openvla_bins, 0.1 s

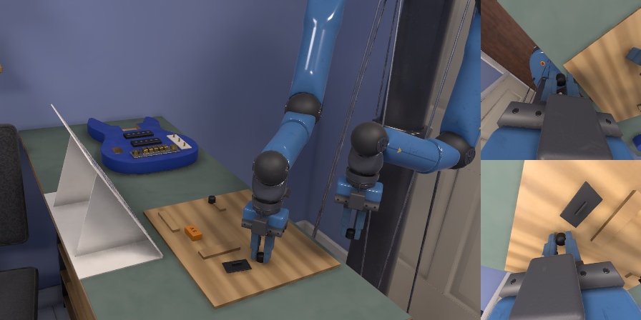R 49 220 1078, -8 92 40, -93 -21 31, 20. L 251 161 1048, -7 92 39, -94 -19 27, 19. Base. Camera 652, 7 -92 -40

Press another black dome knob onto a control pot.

128 123 127 128 128 128 23 128 128 128 128 128 128 22 128 128 128
